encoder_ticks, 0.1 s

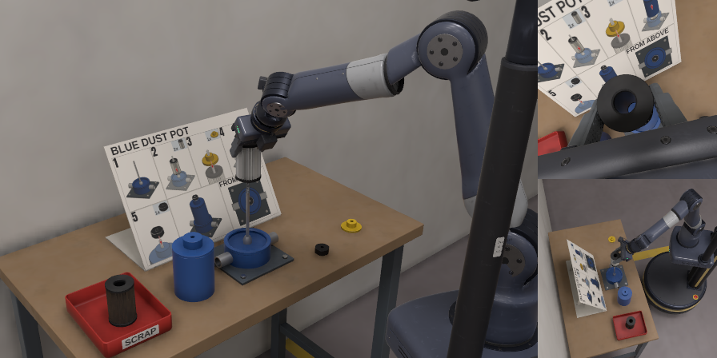R joints -44 29 80 -34 41 -126, 533 342 288, 64 11 -76, 18 -98 1, 57. Torso joints 512. Camera -720 712 866, 85 -28 -45, -31 -95 2
1550,2380,2962,1664,2510,610,57,512

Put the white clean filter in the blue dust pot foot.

1550,2387,2968,1655,2499,622,49,512
